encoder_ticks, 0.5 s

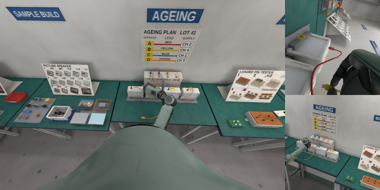R joints 29 6 109 67 -75 -130, 648 -74 941, 93 -1 -38, 5 99 11, 0, tips 23 41 128, 25 67 131, 8 54 76, -14 52 68. Torso joints 605. Base. Camera 103 -1 1575, 58 -1 -82, -2 -100 0
2377,2120,3289,2811,1189,573,0,23,41,128,25,67,131,8,54,76,-14,52,68,605,0,0,2048

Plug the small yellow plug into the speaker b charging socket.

2373,2123,3263,2818,1197,550,0,23,43,127,25,65,130,8,53,80,-14,51,71,605,0,0,2048
